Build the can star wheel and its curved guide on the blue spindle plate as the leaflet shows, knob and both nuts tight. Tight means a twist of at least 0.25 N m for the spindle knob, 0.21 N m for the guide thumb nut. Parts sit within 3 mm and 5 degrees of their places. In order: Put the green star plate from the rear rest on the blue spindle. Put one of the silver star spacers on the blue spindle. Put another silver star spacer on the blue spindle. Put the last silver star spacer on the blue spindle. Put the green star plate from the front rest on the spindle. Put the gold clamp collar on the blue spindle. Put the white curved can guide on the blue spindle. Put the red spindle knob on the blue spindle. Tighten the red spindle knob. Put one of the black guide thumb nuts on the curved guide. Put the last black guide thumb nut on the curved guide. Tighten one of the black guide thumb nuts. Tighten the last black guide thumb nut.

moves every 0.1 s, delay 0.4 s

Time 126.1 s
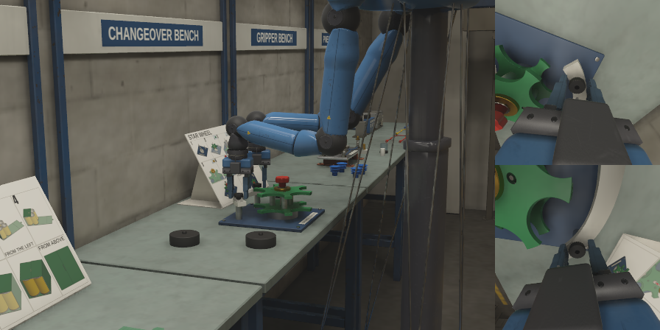C509 R508616832500600500400500502040e587555841 L492616792500600500403500522040e563564758

L500500500500490500500
R500500500
hold
hold
hold
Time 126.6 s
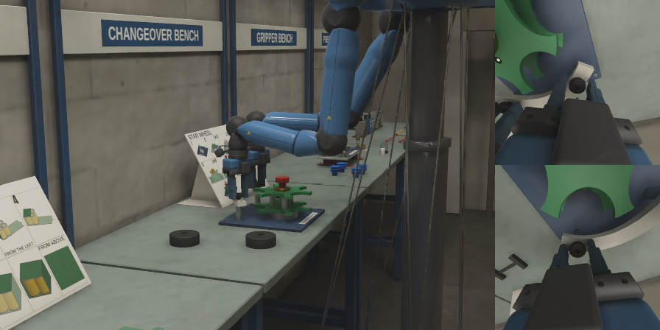C509 R508616832500600500434500425040e587554841 L492616792500600500420500440040e563564757

R500500500500500500460 L500500500500500500460
hold
hold
hold
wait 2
R500499499500512500500 L501499500500512500500
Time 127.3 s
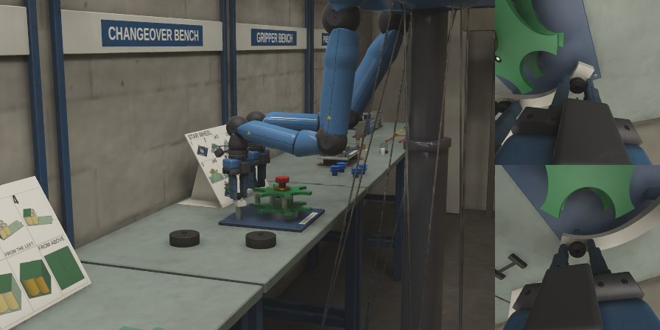C509 R508616832500600500434500425040e587554841 L492616792500600500420500440030e563564757

R500499499500533500500 L501500500500534500500
R500499499500547500500 L501500500500548500500
R500499499500552500500 L500500500500551500500
R500499499500553500500 L500500500500552500500
R499499499500552500500 L500500500500552500500
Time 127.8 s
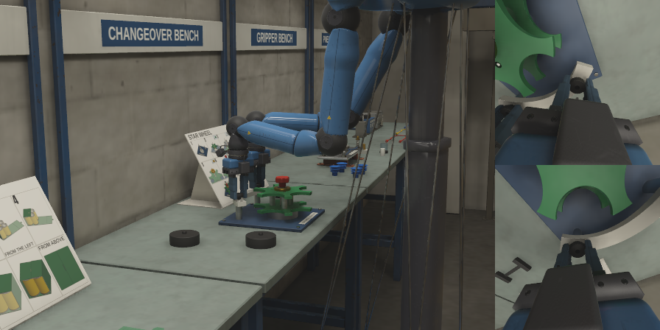C509 R508616833500600500423500436029e587554841 L492616792500600500412500453029e563564757

R499500499500552500500 L500500500500552500500
R499500499500553500500 L500500500500553500500
R498500499500553500500 L500500500500552500500
R498500499500552500500 L500500500500552500500
R498500499500553501500 L500500500500552500500
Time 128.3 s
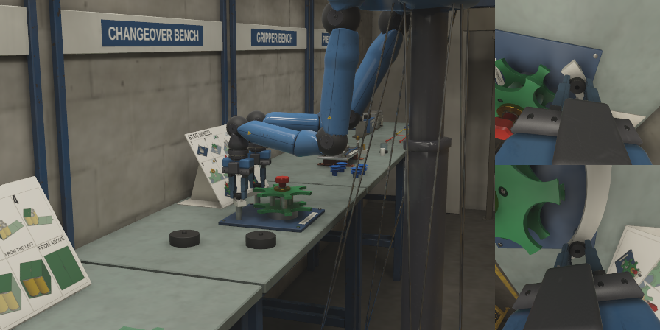C509 R508616833500600500404500528029e587555841 L492616792500600500412500548029e563564757

R497500500500553501500 L500500500500552500500
R497500500500553501500 L500500500500552500500
R497500500500552501500 L500500500500552500500
R497500501500553501500 L500500500499553500500
R497500501500553501500 L500500500499552500500
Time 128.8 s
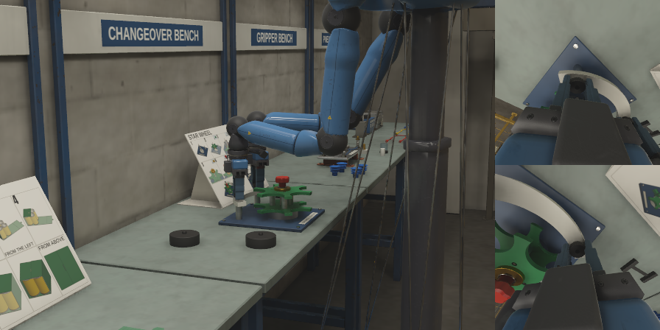C509 R508616832500600500463500593029e587555840 L492616792500600500483500599029e563564757

R497500501501553500500 L500500500500552500500
R497500502501553500500 L500500500500552500500
R498500502500552501500 L500500500500552500500
R498500502501552501500 L500500500500552500500
R498500502501553501500 L500500500500552500500
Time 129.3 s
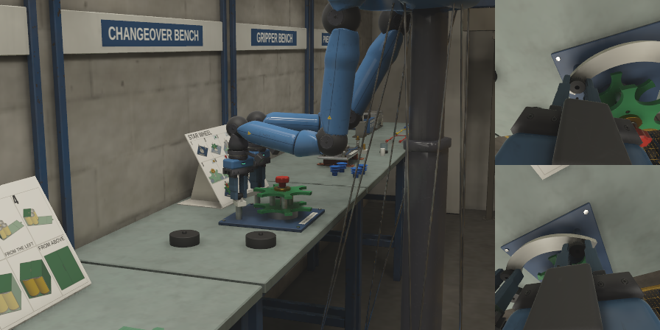C509 R508616832500600500567500574029e587555840 L492617792500600500581500559029e563564757

R499500502500553501500 L500500500500552500500
R499500502500553500500 L500500500500552500500
R499500502501553500500 L500500500500552500500
R500500502501553500500 L500500500500552500500
R500500502501553500500 L500500500500552500500
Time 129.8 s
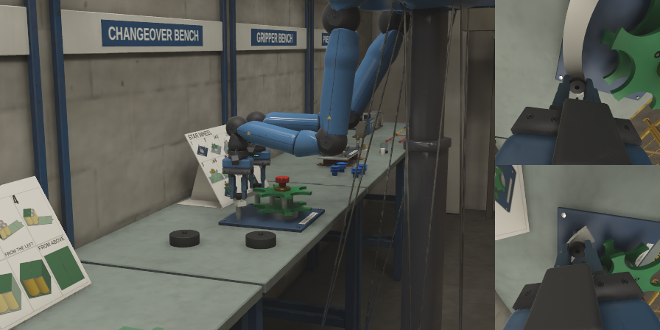C509 R508616832500600500599500483029e587554840 L492617792500600500593500463029e563564757

R500500502501541500500 L501500500500540501500
R500500501500519500500 L501500500500519501500
hold
hold
R500500501501500500511 L501500500500500500511
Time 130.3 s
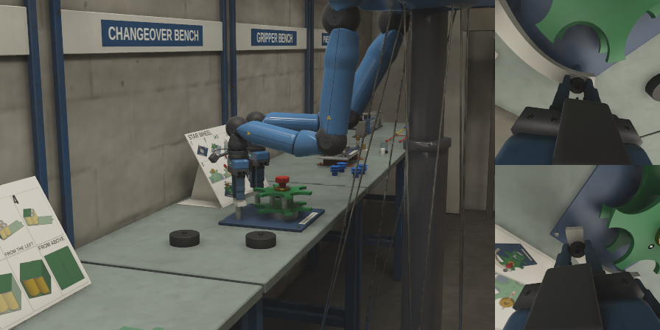C509 R508617832500600500541500409029e587554840 L492617792500600500521500402029e563564758

hold
hold
hold
R501499500500496500500 L500499500500495500500
R501499500500478500500 L499499500500477500500
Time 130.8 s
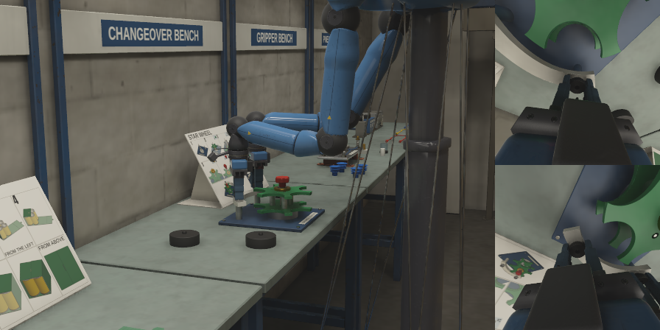C509 R508617832500600500532500405029e587554840 L492617792500600500511500401029e564564757

R500500500500458500500 L499500500500458500500
R500500500500450500500 L500500500500450500500
R500500500500448500500 L500500500500448500500
R500500500500448500500 L500499500500448500500
R500500500500448500500 L501499500500448500500
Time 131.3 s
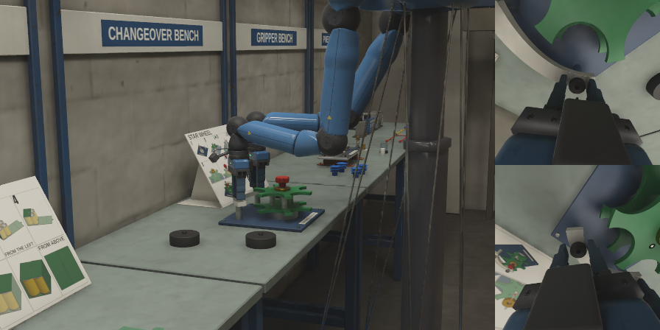C509 R508616832500600500554500416040e587554840 L492617792500600500535500406040e563564757

R500499500500448500500 L501500500500448500500
R501499500500448500500 L500500500500448500500
R501500500500448500500 L500500500500448500500
R500500500500448499500 L500500500500448500500
R499500500500448499500 L500500500500448500500
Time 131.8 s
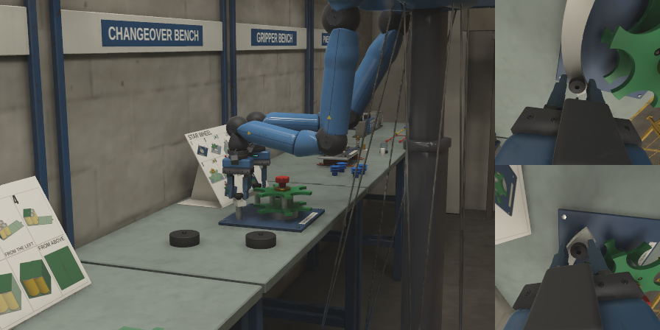C509 R508617832500600500600500500040e587554840 L492617792500600500598500479040e563564757

R500500500500448500500 L500499500500448500500
R501500500500448500500 L500499500500448500500
R500499500500448500500 L500500500500448500500
R500499500500448500500 L501500500500448500500
R500500500500448500500 L501500500500448500500
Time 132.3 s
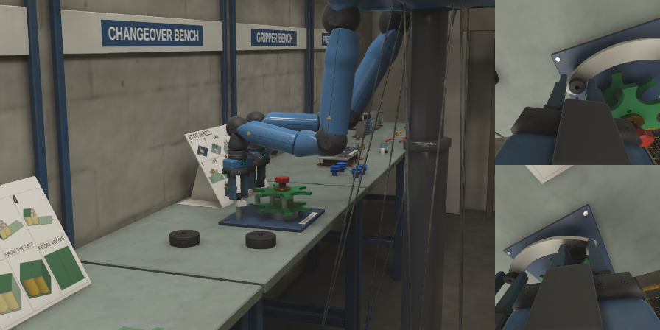C509 R508617832500600500554500584040e587554840 L492617792500600500570500572040e563564757

R500500500500448500500 L500500500500448500500
R500500500500448500500 L500500500500448500500
R500500500500448500500 L500499500500448501500
R500500500500448500500 L500499500500448501500
R501499500500448500500 L500500500500448500500
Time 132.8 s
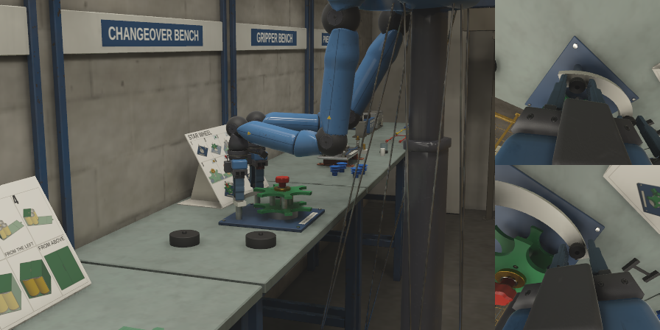C509 R508617832500600500457500590040e587554841 L492617792500600500477500597040e563564757

R501499500500448500500 L500500500500448500500
R500500500500448500500 L500500500500448500500
R500500500500448500500 L500500500500448500500
R500500500500448500500 L500500500500448500500
R500500500500452501500 L501499500500452500500
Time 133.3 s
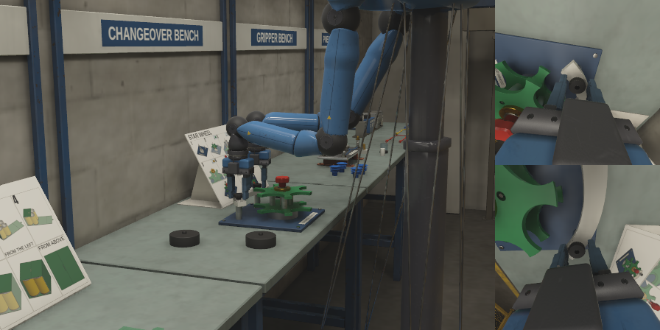C509 R508616832500600500401500512040e587554841 L492617792500600500405500532040e563564757

R500499500500471501500 L501499500500470500500
R501499500500490500500
L500500500
hold
R500500500500500500460 L500500500500500501460
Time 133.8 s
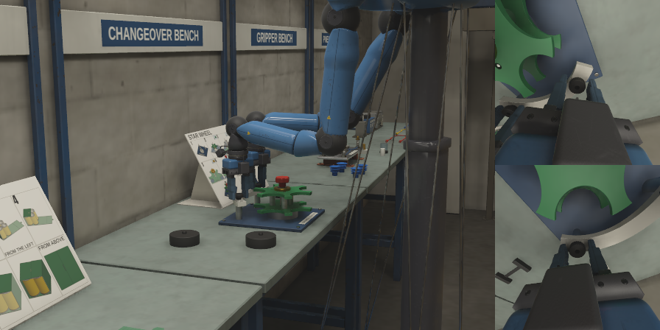C509 R508617832500600500431500427040e587554841 L492617792500600500418500443040e563564758

hold
hold
hold
R500500500
hold
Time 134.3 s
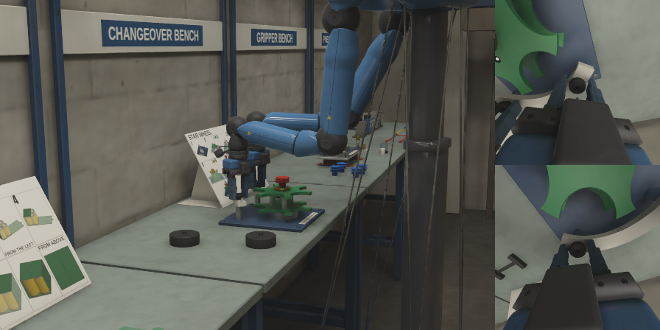C509 R508616832500600500434500425040e587554841 L492617792500600500420500440040e563564757

R500500500500504500500 L500499500500504500500
R500500500500523500500 L500499500500523500500
R500500500500542500500 L500499500500542500500
R500500500500550500500 L500500500500550500500
R500500499500552500500 L500500500500552499500
R499500499500552500500 L500500500500552499500
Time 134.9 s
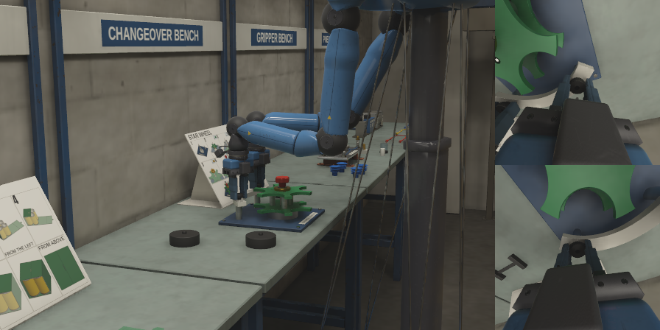C509 R508616832500600500432500426029e587554841 L492617792500600500419500442029e563564757

R499500499500552500500 L501500500500552500500
R499500499500552500500 L501500500500552500500
R499500499500552500500 L501500500500552499500
R498500499500552500500 L501500500500552500500
R498500500500552500500 L501500500500552500500
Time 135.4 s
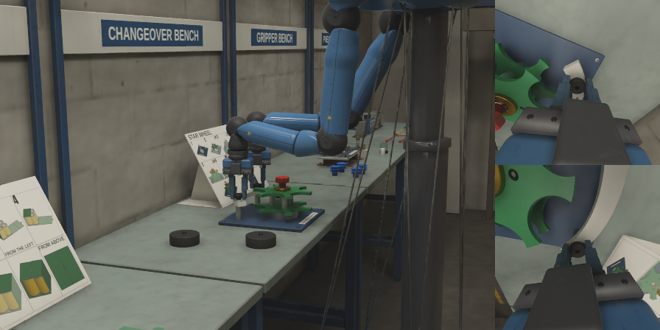C509 R508616833500600500400500509029e587555841 L492617792500600500404500529029e563564757

R498500500500552501500 L501500500500552499500
R498500500500553501500 L501500500500553499500
R497500500500552501500 L501500500499552500500
R497500500500552501500 L501500500499552500500
R497500501500552501500 L501500500499552499500
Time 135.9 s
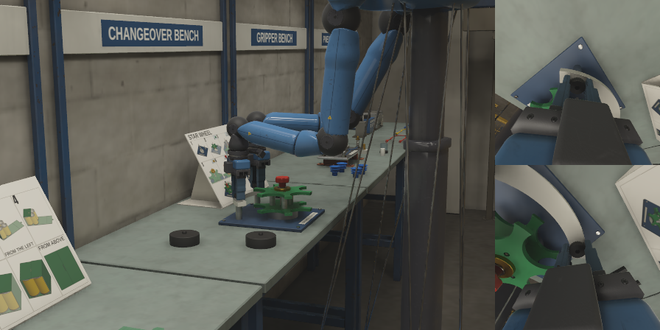C509 R508617832500600500454500589029e587554840 L492617792499600500473500596029e564564757

R497500501500552501500 L501500500499552499500
R498500501500552501500 L501500500500552500500
R498500501500552501500 L501500500500552500500
R498500502501552500500 L500500499499552500500
R498500502501552500500 L500500499499552500500
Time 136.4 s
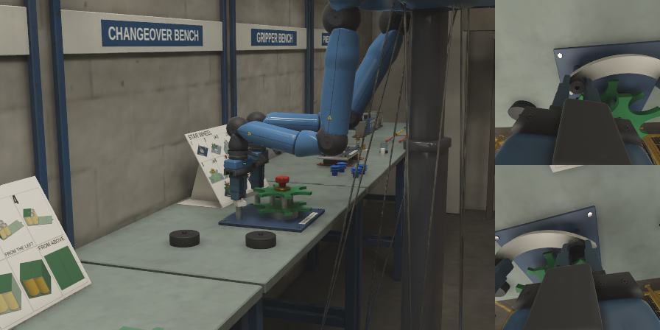C509 R508617832500600500542500591029e587555840 L492617792500600500560500580029e563564757

R498500502501552501500 L500500500499552500500
R499500502501553501500 L500500500500552500500
R499500502500553501500 L500500500500552500500
R499500502500552500500 L500500500500552500500
R500500502501552500500 L500500500500552500500
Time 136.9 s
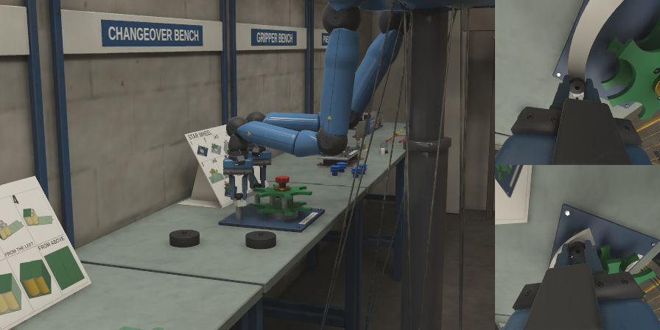C509 R508617832500600500600500503029e587554840 L492617792500600500598500483029e563564757

R500500502501548500500 L500500500500548500500
R500500501500530500500 L500500500500530500500
L500500500500510500500
R500500501
R500500501500500500500
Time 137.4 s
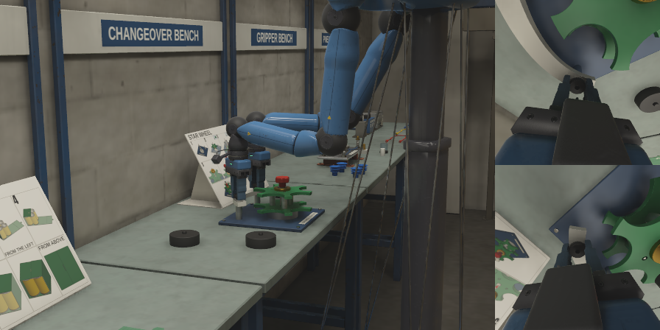C509 R508617832500600500564500423029e587554840 L492617792500600500547500412029e563564757

R500500501500500500511 L500500500500500500511
hold
hold
hold
R500500500500496500500 L500499500500497500500
R500500500500478500500 L501499500500478500500
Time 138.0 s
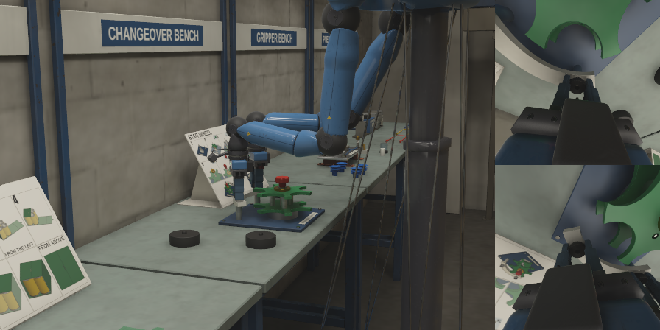C509 R508617832500600500532500405029e587554840 L492617792500600500512500401029e563564757

R500500500500458500500 L501500500500458500500
R501499500500450500500 L500500500500450500500
R500499500500448500500 L500500500500448500500
R500500500500448500500 L500500500500448500500
R500500500500448500500 L500500500500448500500
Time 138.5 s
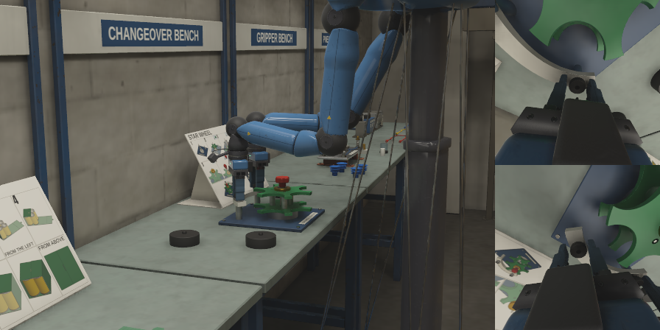C509 R508617832500600500546500411040e587554841 L492617792500600500527500404040e563564757

R500500500500448500500 L500499500500448500500
R500500500500448500500 L500499500500448500500
R501500500500448500500 L500500500500448500500
R501499500500448500500 L500500500500448500500
R500499500500448500500 L500500500500448500500
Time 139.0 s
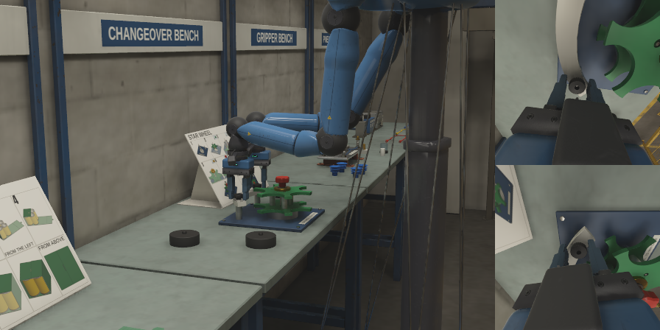C509 R508617832500600500599500490040e587554840 L492617792500600500595500470040e564564757

R500500500500448500500 L500499500500448500500
R500500500500448500500 L500499500500448500500
R500500500500448500500 L500500500500448500500
R500500500500448500500 L501500500500448500500
R500500500500448500500 L501500500500448500500
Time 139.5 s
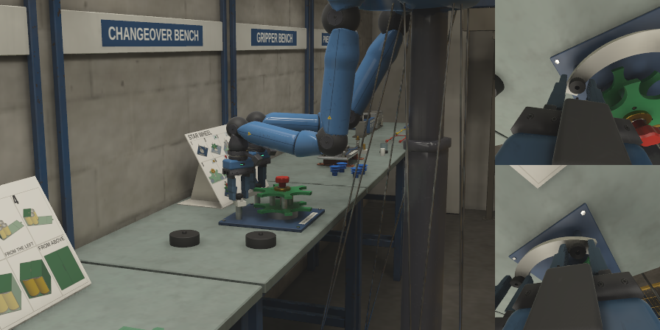C509 R508617832500600500562500579040e587554841 L492617792500600500577500564040e564564757

R500499500500448500500 L500500500500448500500
R500499500501448500500 L500500500501448500500
R500500500501448500500 L500499500501448500500
R500500499500448500500 L500499500500448500500
R500500499500448500500 L500500500500448500500
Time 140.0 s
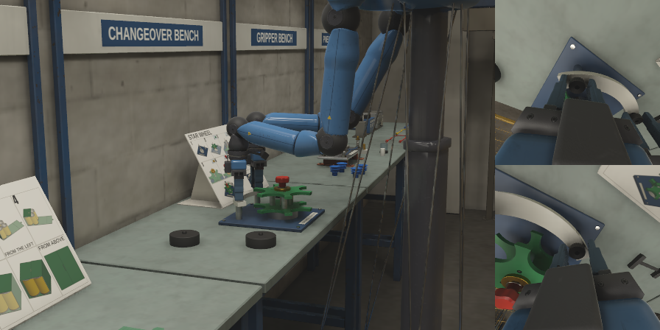C509 R508617832500600500466500594040e587554841 L492617792500600500486500599040e564564757

R500500500500448500500 L500500500500448500500
R501500500500448500500 L500500500500448500500
R501499500500448500500 L500500500500448500500
R500499500500448500500 L501500500500448500500
R500500500500452500500 L501499500500452500500
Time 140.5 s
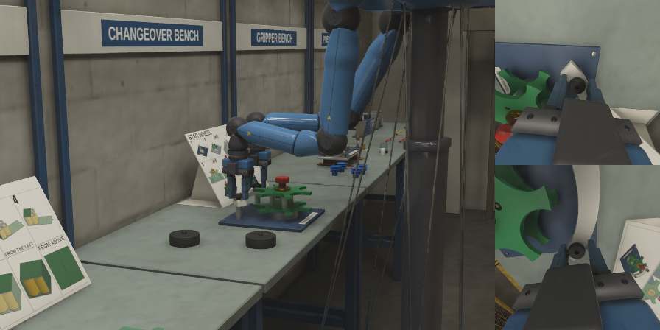C509 R507617832500600500402500522040e587554840 L492617792500600500409500541040e563564757

R500500500500470500500 L500499500500470500500
hold
L500500500
hold
R500500500500500500460 L500500500500500500460
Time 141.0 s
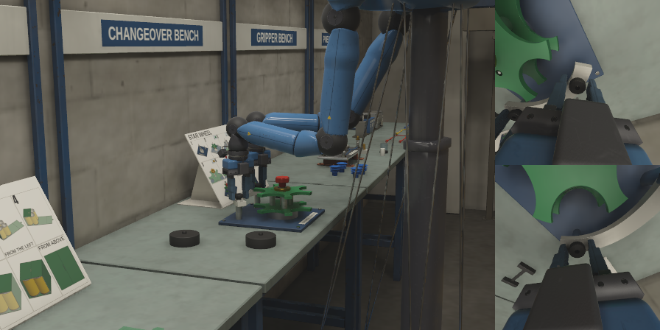C509 R508617832500600500428500431040e587554840 L492617792500600500415500447040e563564757

hold
hold
hold
R500499500500504500500 L501500500500504500500
R500499500500523500500 L501500500500523500500
R500499500500542500500 L501500500500542500500
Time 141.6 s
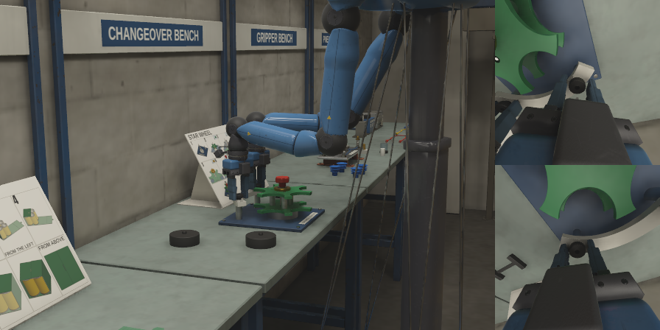C509 R508617832500600500434500425031e587554840 L492617792500600500420500440032e563564757

R500499499500550500500 L501500500500550500500
R500499499500552500500 L500500500500552500500
R499500499500552500500 L500500500500552500500
R499500499500552500500 L500500500500552500500
R499500499500553500500 L500500500500552500500
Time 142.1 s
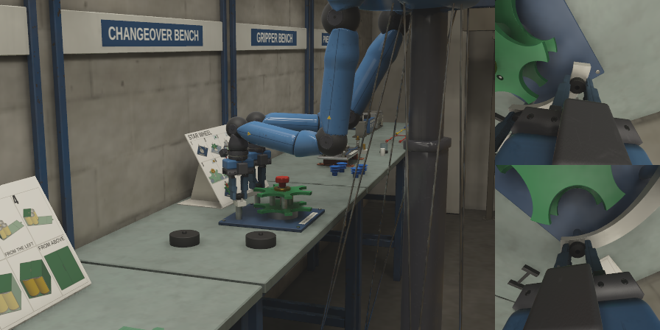C509 R508617833500600500413500451029e587554841 L492617793500600500405500470029e563564757

R499500499500553500500 L500500500500552500500
R498500499500552500500 L500500500500552500500
R498500499500552500500 L500500500500552500500
R498500500500552501500 L500500500500552500500
R498500500500552501500 L500500500500552500500
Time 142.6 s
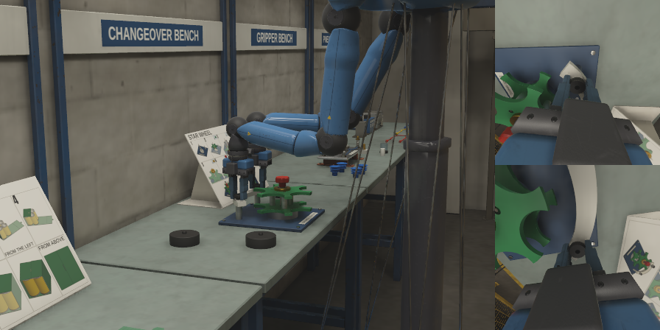C509 R508617833500600500412500548029e587554841 L492617792500600500423500564029e563564758

R497500500500552501500 L500500500500553500500
R497500500500553500500 L500500500500553500500
R497500501500553500500 L500500500500552500500
R497500501501552501500 L500500500500552500500
R498500501501552501500 L500500500500552500500
